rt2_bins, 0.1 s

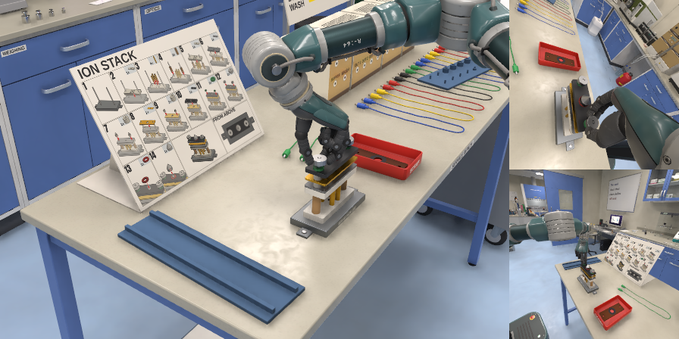R 458 -326 146, 1 0 -100, -72 -69 -1, 17, tips 14 30 124, 24 59 125, 7 64 125, -10 43 56, -22 42 51. Base. Camera 167 528 636, 38 -78 -50, -90 -44 0

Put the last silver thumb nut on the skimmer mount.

0 128 128 128 128 127 82 249 128 128 128 128 128 128 128 128 128 128 128 128 128 128 128 128 128 128
